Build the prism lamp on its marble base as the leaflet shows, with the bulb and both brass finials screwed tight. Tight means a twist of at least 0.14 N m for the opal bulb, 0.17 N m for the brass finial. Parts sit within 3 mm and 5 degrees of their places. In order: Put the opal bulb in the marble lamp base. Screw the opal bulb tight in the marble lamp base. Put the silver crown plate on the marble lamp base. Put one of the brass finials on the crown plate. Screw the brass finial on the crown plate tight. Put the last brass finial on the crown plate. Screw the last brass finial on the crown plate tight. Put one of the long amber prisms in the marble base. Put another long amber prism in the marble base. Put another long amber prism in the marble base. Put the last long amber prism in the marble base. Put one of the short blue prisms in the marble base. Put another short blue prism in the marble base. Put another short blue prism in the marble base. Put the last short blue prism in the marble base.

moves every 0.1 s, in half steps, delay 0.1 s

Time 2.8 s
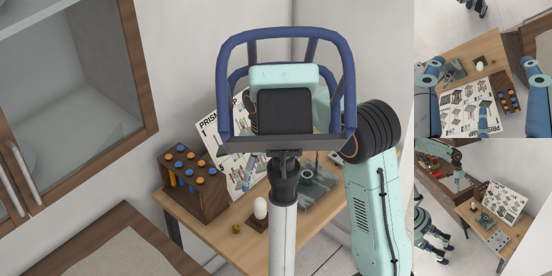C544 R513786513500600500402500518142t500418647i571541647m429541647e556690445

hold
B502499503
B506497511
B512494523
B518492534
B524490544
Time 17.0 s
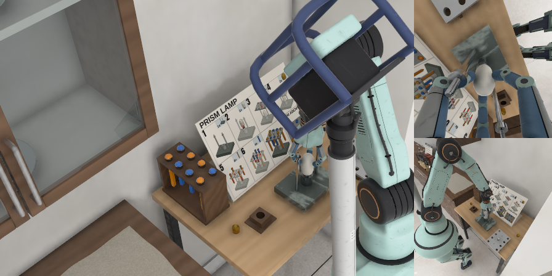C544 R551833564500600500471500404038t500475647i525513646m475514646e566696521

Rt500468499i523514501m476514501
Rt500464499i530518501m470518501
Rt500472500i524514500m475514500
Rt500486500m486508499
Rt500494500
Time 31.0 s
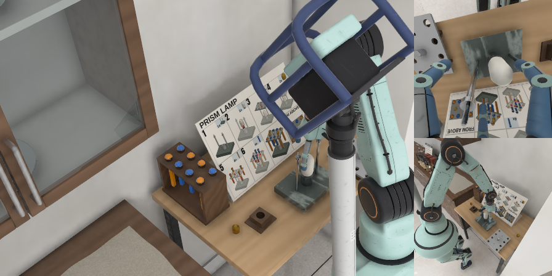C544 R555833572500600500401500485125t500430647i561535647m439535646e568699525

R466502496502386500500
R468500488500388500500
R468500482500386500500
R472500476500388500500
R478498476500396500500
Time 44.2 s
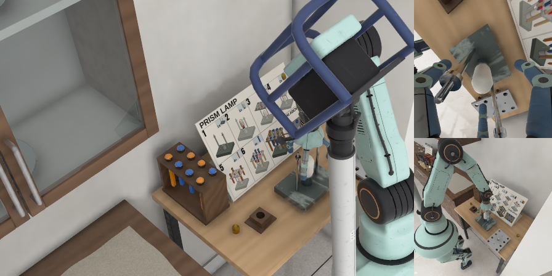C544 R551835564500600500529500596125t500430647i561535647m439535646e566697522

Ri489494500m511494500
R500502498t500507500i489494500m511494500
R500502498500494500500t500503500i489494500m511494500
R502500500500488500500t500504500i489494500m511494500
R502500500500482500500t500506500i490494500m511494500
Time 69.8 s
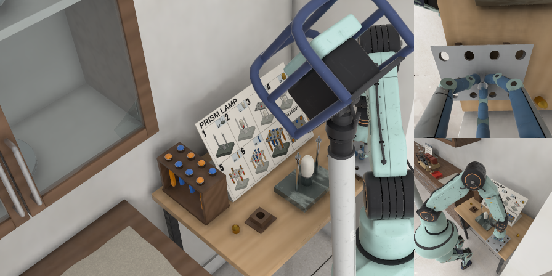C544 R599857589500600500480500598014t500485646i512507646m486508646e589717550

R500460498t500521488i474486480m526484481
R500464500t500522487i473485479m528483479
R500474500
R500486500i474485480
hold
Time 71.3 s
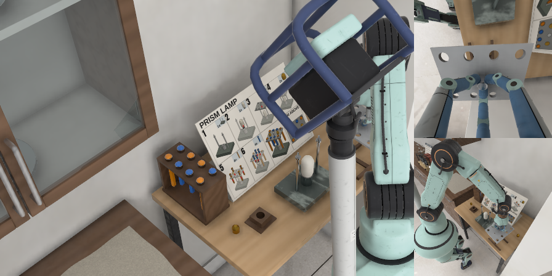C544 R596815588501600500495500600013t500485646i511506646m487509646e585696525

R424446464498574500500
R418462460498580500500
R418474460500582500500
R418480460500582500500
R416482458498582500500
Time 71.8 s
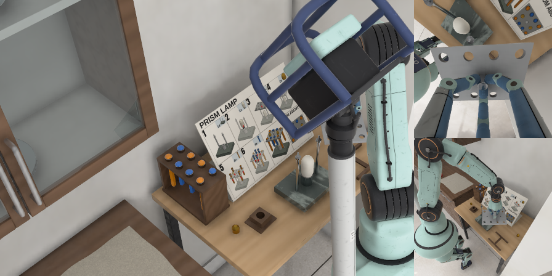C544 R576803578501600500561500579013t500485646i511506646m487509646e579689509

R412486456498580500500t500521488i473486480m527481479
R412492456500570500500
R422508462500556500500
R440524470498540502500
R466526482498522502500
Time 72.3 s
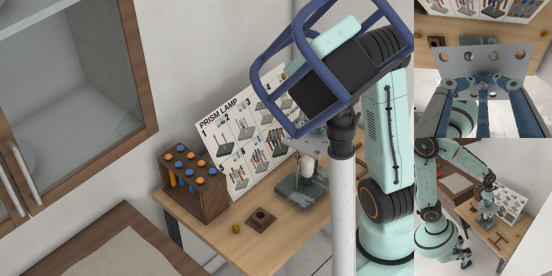C544 R554802566502600498596499527013t500485646i511506646m486508646e575687502

R488518494
R498510498
hold
R500500500
R500500498
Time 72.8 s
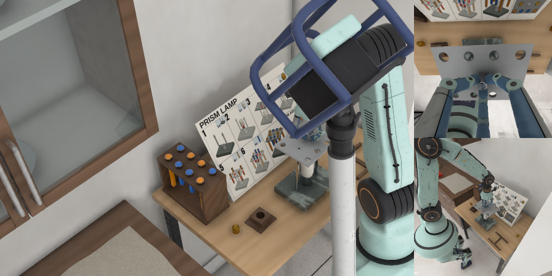C544 R551807565501600498598499521013t500485646i511506646m486508646e574688504

hold
hold
hold
R500502500500504502500
R500508498
R500512498
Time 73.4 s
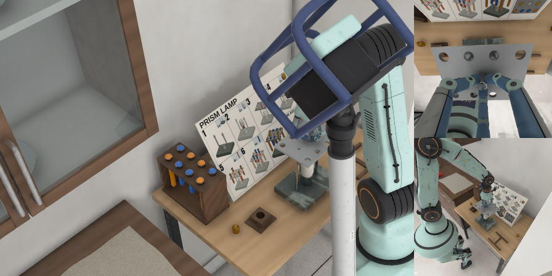C544 R551807564500600498598500520013t500485646i511506646m486508646e574688504

R500512498500502500500
R500514498
R500516500
R500514500t499521488i474487481m527481479
R500512500
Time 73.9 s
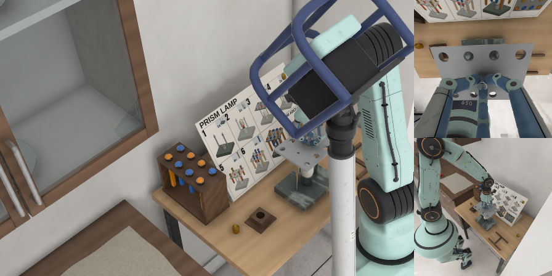C544 R551812564500600498598500519013t500485646i511506646m486508646e573689507

R500508498
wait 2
R500502500t500511494i486493491m515489491
Rt500501500i499500500m501500500
Rt500498500i502501500m498501500
Rt500496500i503502500m497502500
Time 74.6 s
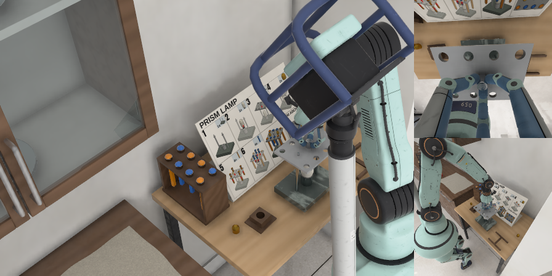C544 R551814564500600498598500519016t500484646i512507646m485509647e572689508

Rt500490500i511506500m491504500
Rt500485500i516509500m487507500
Rt500490500i511507500m491505500
Ri506503500m496502500
Ri501501500
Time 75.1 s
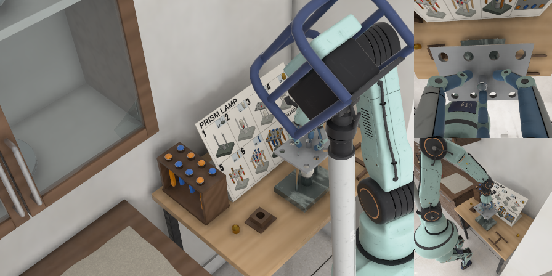C544 R551814564500600498598500519045t500470646i526515646m474515647e572689508

hold
R502488498
R502468498
R484460488500490500500
R452464468500472500500
R428484452500452502500
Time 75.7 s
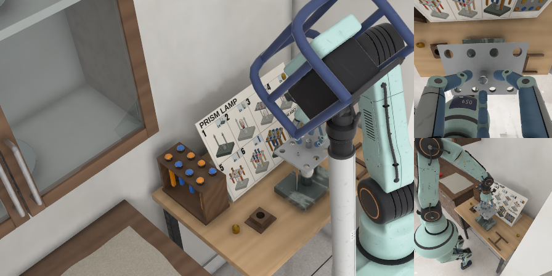C544 R550808563500600498598500522045t500470646i526515646m474515647e573688504

R418510446500438502500
R416528446500428502500
R416536446500422502500
R420536448500418502500
R422536448500416504500
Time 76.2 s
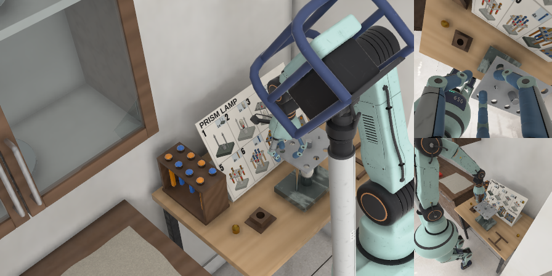C544 R529811549501600499569500572045t500470646i526515646m474515647e569688501

R422534450498414504500
R422530452498416502500
R422532452500416502500
R422536450500418502500
R422546450500420502500
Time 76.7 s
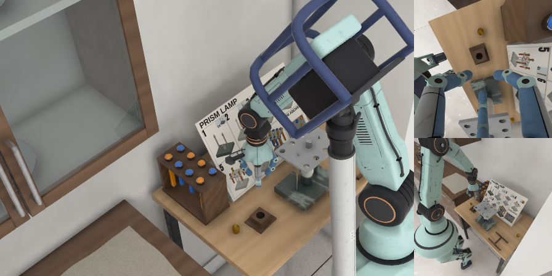C544 R508820535501600499497501600045t500470646i526515646m474515647e556692504

R426562454500426502500
R442578464500438502500
R462590478500450502500
R480594488500466502500
R494586496
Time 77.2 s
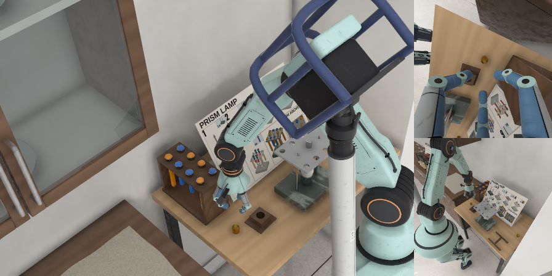C544 R491838524501600500438500579045t500470646i526515646m474515647e537703507

R500568498
R502540500500500502500
R502520500
R502510500
hold
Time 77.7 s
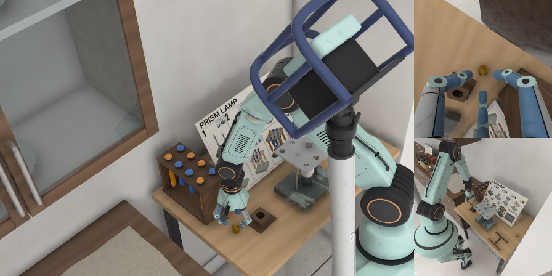C544 R491853523500600500433500575045t500470646i526515646m474515647e527713511

R500502498
hold
hold
hold
R498514500
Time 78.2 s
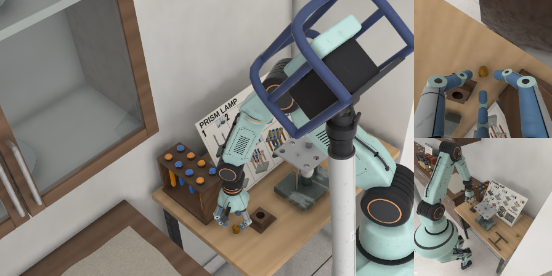C544 R491854523500600500434500575045t500470646i526515646m474515647e527713511

R498528498
R500538498498498500500
R500538500
R500530502
R500520500
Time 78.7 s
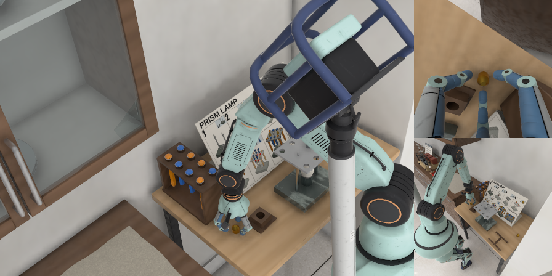C544 R490862523500600499433501574045t500470646i526515646m474515647e523718513

R500510500
R500506500
hold
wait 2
Rt500504500i497498500m504498500
hold
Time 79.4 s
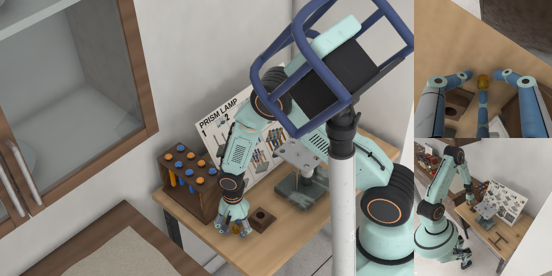C544 R490864523500600499433500574045t500470646i526515646m474515647e521721514

Rt500504500i497498500m504498500
Rt500504500i497498500m504498500
Rt500504500i497498500m504498500
Rt500504500i497498500m504497500
Rt500504500i497498500m504497500
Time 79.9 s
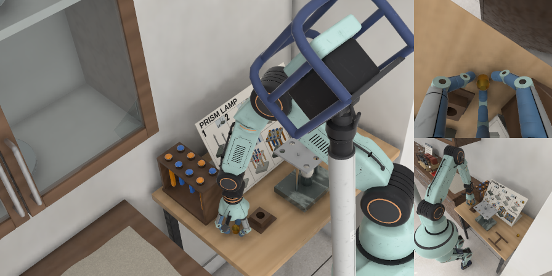C544 R490864523500600499433500574034t500475646i522513646m479512647e521721514

Rt500504500i497498500m504497500
Rt500504500i496498500m505498500
Rt500504501m505498500
Rt500504500i496498500m501500499
Rt500499500i499499500m500500499
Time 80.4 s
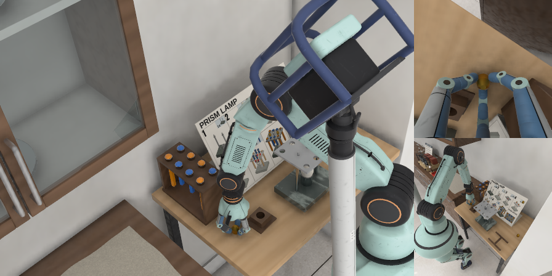C544 R490864523500600499433500574022t500481647i517510646m484509647e521721514

Rt500506497i493496497m509494496
R500500500t500511495i487492493m516490492
R500494500t500512494i486492492m516490491
R500482500m515491492
R500468498i487494493
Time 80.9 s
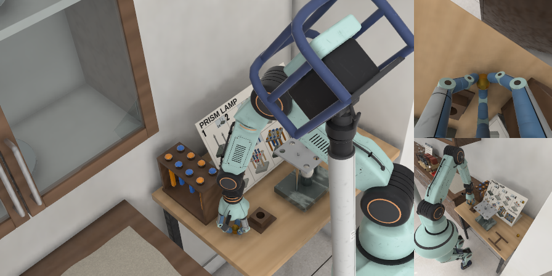C544 R490863523500600499433500574019t500483646i516509646m486508646e522720513

R500456498t500511495
R498456500t500512495i486493493m516490491
R498466500t500513494i484492492m518489490
R498480500t500515493i482491490m520488488
R500492500t500516492i482490489m521488487
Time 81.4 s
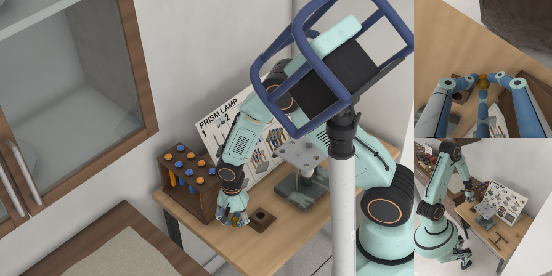C544 R490853523500600499433500574018t500483646i516509646m486508647e527713511

hold
Rt500515492
hold
R500486500
R500464500
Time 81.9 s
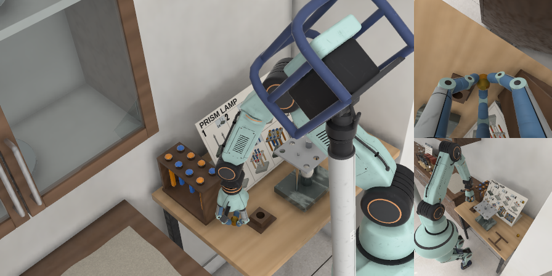C544 R490853523500600499433500574018t500484646i516508645m486509647e528713511

R504438502500496500500
R508412504500486500500i481491490m520487487
R520402514500472500500
R540406530500458500500
R562420544500444500500
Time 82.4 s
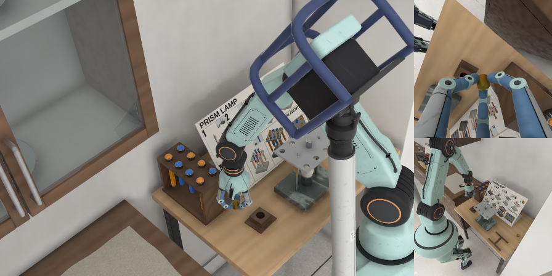C544 R493832525499600500422500563018t500484646i515509646m485509647e540701506

R576438550500436498500
R582450556502428498500
R584458558502422498500
R586462560500416498500
R588464560500414498500
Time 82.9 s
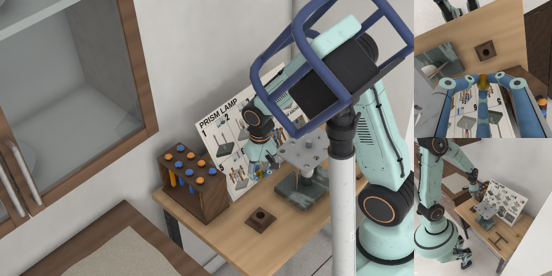C544 R514817540499600500400499503018t500484646i515509646m485508647e560691503

R588466558502414500500
R588466560502414498500
R586464560502418498500
R584464562502422498500i481492489
R586466562502428498500
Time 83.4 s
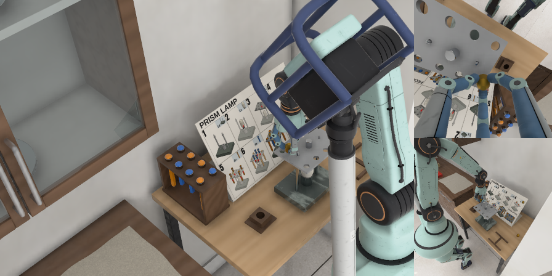C544 R537807556498600499427498431018t500484646i515509646m485508647e571687500

R588468562502434498500
R584482558500444498500
R572502554500458498500
R552514542502474498500
R526518520502488498500
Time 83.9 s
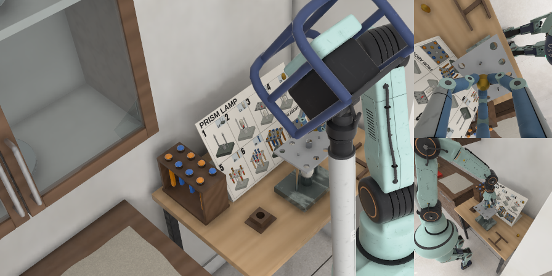C544 R558802571499600499470498405018t500484646i515509645m485508647e575687503

R508516504
R500512500
R500506500502500498500
hold
R500500498
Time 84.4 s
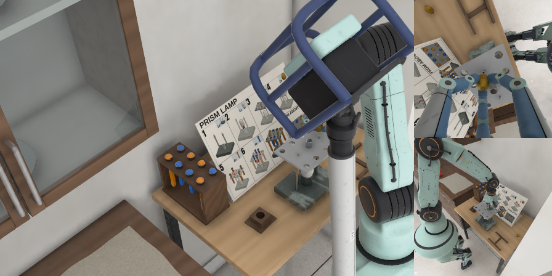C544 R560806573500600500473500404018t500484646i515509645m485508647e575688507

hold
R500500500
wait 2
R502514500500500504500
R504526500502500508500
R502530502502500506500
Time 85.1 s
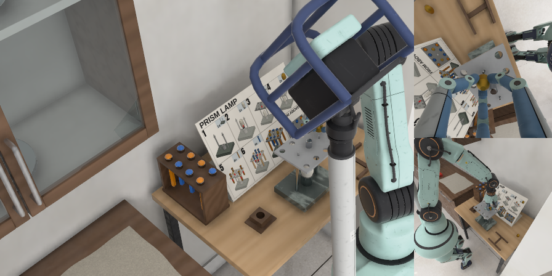C544 R560806573499600500473500404018t500484646i515509645m485508647e575689507

R502528500
R500522500
R500514500
hold
R500504500
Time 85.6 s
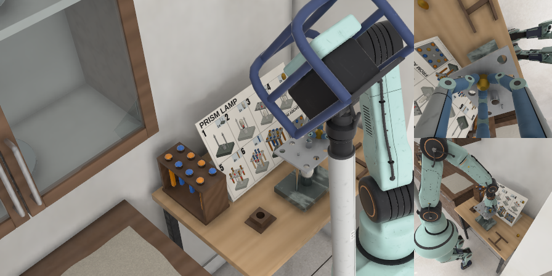C544 R560813573496600501473500404018t500484646i515509645m485508647e575690511

hold
Rt499514493i482492490m522488486
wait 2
R500500500500516500500t499513493i483492491m521488487
R500500500498536500500t499513494i484493492m520489488
R500500500496568498500t499512494i485493492
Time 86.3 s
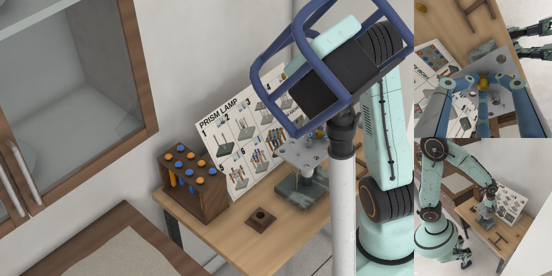C544 R560814572496600501465500406018t500484646i515509645m485509647e575690511

R500500500496600498500t499512494i485494492
R500500500498614500500t499511495m519489489
R500498500498616500500t499511495m518489489
R502498500496618498500t499511495i485494493
R502498500496616498500
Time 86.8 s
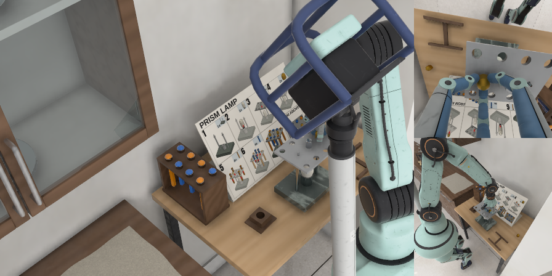C544 R560814572497600501407498464018t500484646i515509646m485509647e574690511

R500498500498616498500
R500498500500616498500
R500498500500616500500
R500496500500618500500
R502496500500618500500
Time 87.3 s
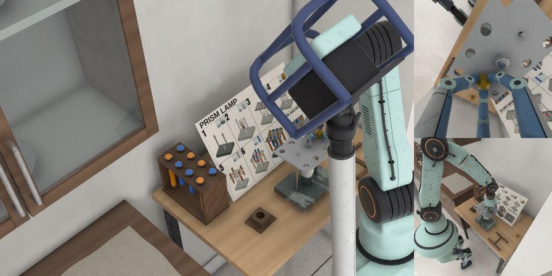C544 R560814572500600501432499574018t500484646i516509646m486510647e574690511

R500496500500618500500
R500496500500618500500t499511495i484495492m518487488
R502496500500618500500t499511495m517487489
R502498500500616500500
R502498500500618500500
